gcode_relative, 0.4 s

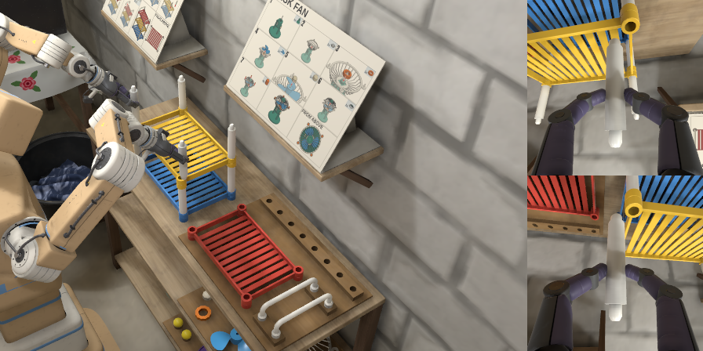R 512 -79 296, 66 7 -75, -11 99 0, 16, tips 0 -16 145, 0 17 146. L 506 223 301, 66 -7 -74, 10 99 0, 16, tips 0 17 145, 0 -16 146. Base. Camera -113 -1348 1528, 43 60 -68, 83 -55 4

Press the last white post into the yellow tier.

T1 G91 G1 X0.7 Y-0.9 Z-0.6 A0.0 B0.0 C0.0 S1.8
T2 G91 G1 X0.9 Y-0.3 Z-0.5 A0.0 B0.0 C0.0 S1.4
M100 (base) -2.1 7.7 0.0
